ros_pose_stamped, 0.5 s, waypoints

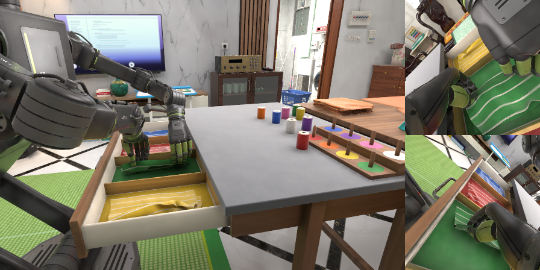R 290 34 688, 0 0 -100, -16 99 0, 0, tips 15 43 123, 21 56 126, 4 55 124, -13 51 122, -27 53 109. L 433 55 688, 0 0 -100, -16 99 0, 0, tips 15 -41 124, 21 -55 125, 4 -56 125, -12 -50 122, -28 -52 109. Base. Camera 521 -692 1041, 1 94 -33, 100 -2 -2
right_pose: {position: {x: 0.2898, y: 0.0343, z: 0.6880}, orientation: {x: -0.080, y: 0.997, z: 0.000, w: 0.001}}
right_gripper: {position: 0.0000}
right_thumb: {thumb_x: 0.0154, thumb_y: 0.0432, thumb_z: 0.1231}
right_index: {index_x: 0.0212, index_y: 0.0565, index_z: 0.1256}
right_middle: {middle_x: 0.0038, middle_y: 0.0549, middle_z: 0.1243}
right_ring: {ring_x: -0.0126, ring_y: 0.0514, ring_z: 0.1220}
right_little: {little_x: -0.0273, little_y: 0.0530, little_z: 0.1093}
left_pose: {position: {x: 0.4334, y: 0.0555, z: 0.6882}, orientation: {x: -0.081, y: 0.997, z: 0.001, w: 0.001}}
left_gripper: {position: 0.0000}
left_thumb: {thumb_x: 0.0145, thumb_y: -0.0408, thumb_z: 0.1235}
left_index: {index_x: 0.0209, index_y: -0.0547, index_z: 0.1255}
left_middle: {middle_x: 0.0037, middle_y: -0.0556, middle_z: 0.1249}
left_ring: {ring_x: -0.0125, ring_y: -0.0502, ring_z: 0.1220}
left_little: {little_x: -0.0278, little_y: -0.0521, little_z: 0.1092}
base: {forward: 0.0000, left: 0.0000, turn_left: 0.000}

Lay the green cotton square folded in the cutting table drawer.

right_pose: {position: {x: 0.2898, y: 0.0289, z: 0.7009}, orientation: {x: -0.080, y: 0.997, z: 0.000, w: 0.001}}
right_gripper: {position: 0.0322}
right_thumb: {thumb_x: 0.0154, thumb_y: 0.0190, thumb_z: 0.1240}
right_index: {index_x: 0.0212, index_y: 0.0739, index_z: 0.1256}
right_middle: {middle_x: 0.0038, middle_y: 0.0743, middle_z: 0.1252}
right_ring: {ring_x: -0.0127, ring_y: 0.0743, ring_z: 0.1215}
right_little: {little_x: -0.0269, little_y: 0.0747, little_z: 0.1097}
left_pose: {position: {x: 0.4337, y: 0.0511, z: 0.7003}, orientation: {x: -0.081, y: 0.997, z: 0.000, w: 0.001}}
left_gripper: {position: 0.0327}
left_thumb: {thumb_x: 0.0148, thumb_y: -0.0196, thumb_z: 0.1242}
left_index: {index_x: 0.0209, index_y: -0.0749, index_z: 0.1254}
left_middle: {middle_x: 0.0036, middle_y: -0.0742, middle_z: 0.1250}
left_ring: {ring_x: -0.0127, ring_y: -0.0732, ring_z: 0.1213}
left_little: {little_x: -0.0280, little_y: -0.0761, little_z: 0.1095}
